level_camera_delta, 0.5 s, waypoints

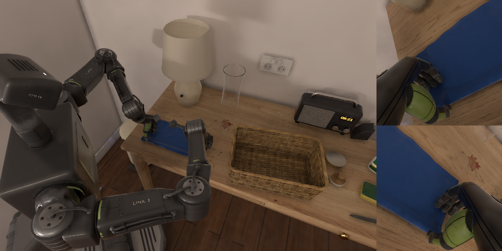R 22 823 607, -9 97 -21, 40 23 89, 45, tips 15 17 124, 21 77 126, 4 77 125, -13 76 122, -28 79 110. L -204 824 706, -8 97 -22, -35 -23 -91, 43, tips 15 -18 124, 21 -76 125, 4 -76 125, -13 -76 122, -28 -78 110. Camera 863, -2 73 68, 100 3 0

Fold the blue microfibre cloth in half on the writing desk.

R496436480502505499544t500478500i500522499m500522500r500522499l500520496 L518455507496529500510t500505500i500495500m500495500r500494500l501495500
